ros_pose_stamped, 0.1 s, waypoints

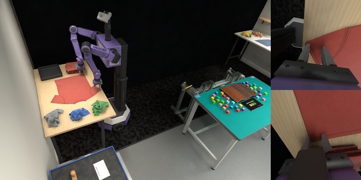R 332 -196 831, 0 0 -100, 100 -1 0, 40. L 240 154 831, 0 0 -100, 100 0 0, 40. Base. Camera 688 1728 2219, -39 -65 -65, -89 46 8
right_pose: {position: {x: 0.3319, y: -0.1961, z: 0.8310}, orientation: {x: -0.709, y: -0.705, z: 0.001, w: 0.000}}
right_gripper: {position: 0.0399}
left_pose: {position: {x: 0.2404, y: 0.1537, z: 0.8308}, orientation: {x: -0.709, y: -0.706, z: 0.000, w: 0.000}}
left_gripper: {position: 0.0404}
base: {forward: 0.0000, left: 0.0000, turn_left: 0.000}

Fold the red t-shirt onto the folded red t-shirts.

right_pose: {position: {x: 0.3337, y: -0.1959, z: 0.8146}, orientation: {x: -0.709, y: -0.705, z: 0.001, w: 0.000}}
left_pose: {position: {x: 0.2394, y: 0.1540, z: 0.8160}, orientation: {x: -0.707, y: -0.707, z: 0.000, w: 0.002}}
